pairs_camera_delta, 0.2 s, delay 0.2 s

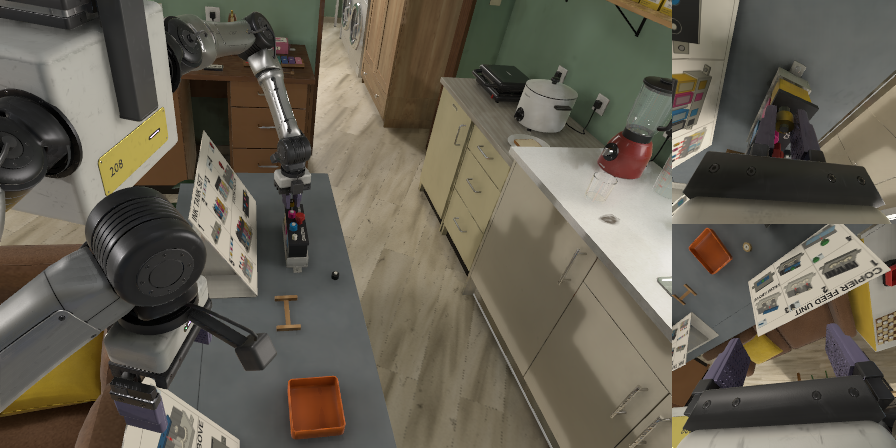R -169 152 475, -10 78 62, -19 60 -78, 94. L -133 -68 1371, -11 78 62, 90 -19 39, 21. Base. Camera 1791, 10 -78 -62

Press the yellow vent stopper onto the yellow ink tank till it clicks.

R: position x=+0 y=+0 z=+0 | L: position x=-1 y=+9 z=+6 grip=-10 | base forward=+0 left=+0 turn_left=+0.0
